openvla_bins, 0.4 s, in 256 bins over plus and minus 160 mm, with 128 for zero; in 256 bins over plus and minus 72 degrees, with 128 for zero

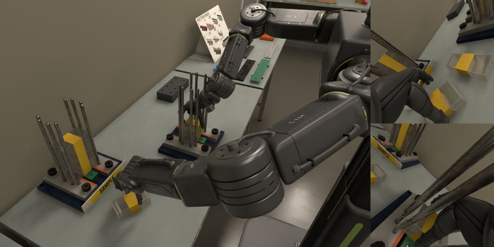R 24 -3 948, -1 79 61, -91 -26 33, 77, tips 13 -6 105, 20 84 105, 6 83 105, -9 34 55, -18 33 50. L -157 205 757, -1 79 61, 57 50 -65, 76, tips 12 5 105, 20 -84 105, 6 -84 105, -9 -33 55, -18 -33 50. Base. Camera 691, 1 -79 -61

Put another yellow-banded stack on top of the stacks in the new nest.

129 101 109 128 128 128 243 128 128 128 128 128 128 128 128 128 128 128 128 128 128 128 128 128 128 128 128 128 241 128 128 128 128 128 128 128 128 128 128 128 128 128 128 128 128 128 128
